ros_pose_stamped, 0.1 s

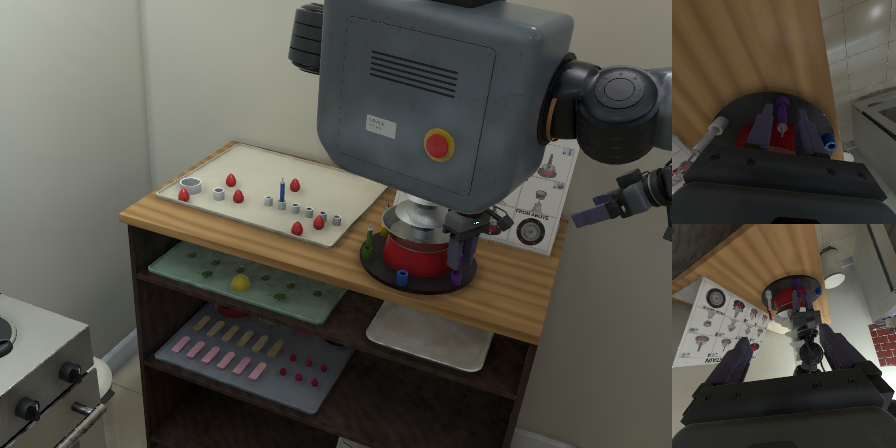R 376 -182 269, 7 76 -64, -100 9 0, 94. L 337 49 75, 0 0 -100, -95 30 0, 32. Base. Camera -896 -429 861, 73 48 -49, 58 -81 7
right_pose: {position: {x: 0.3763, y: -0.1820, z: 0.2694}, orientation: {x: -0.613, y: 0.668, z: 0.284, w: 0.313}}
right_gripper: {position: 0.0940}
left_pose: {position: {x: 0.3372, y: 0.0486, z: 0.0745}, orientation: {x: 0.590, y: -0.807, z: 0.000, w: 0.002}}
left_gripper: {position: 0.0320}
base: {forward: 0.0000, left: 0.0000, turn_left: 0.000}

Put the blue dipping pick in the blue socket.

right_pose: {position: {x: 0.3763, y: -0.1820, z: 0.2692}, orientation: {x: -0.613, y: 0.668, z: 0.284, w: 0.313}}
left_pose: {position: {x: 0.3373, y: 0.0488, z: 0.0781}, orientation: {x: 0.590, y: -0.807, z: 0.000, w: 0.002}}
base: {forward: 0.0001, left: 0.0000, turn_left: 0.000}
